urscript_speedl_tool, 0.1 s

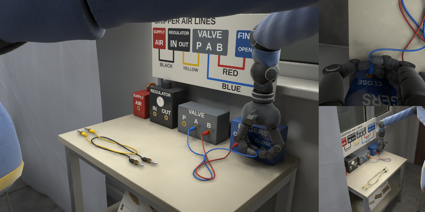R 300 411 813, 2 100 2, -73 0 68, 4, tips 0 -16 158, 15 6 160, -15 13 160. Camera 447, 0 29 96, 100 1 0

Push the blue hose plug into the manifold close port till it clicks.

speedl(in_tool([-0.006, 0.001, -0.003, 0.00, 0.00, 0.00]), a=5)
rq_move(255)
set_thumb([0.000, -0.080, 0.071])
set_index([0.000, 0.095, 0.067])
set_middle([0.000, 0.070, 0.051])
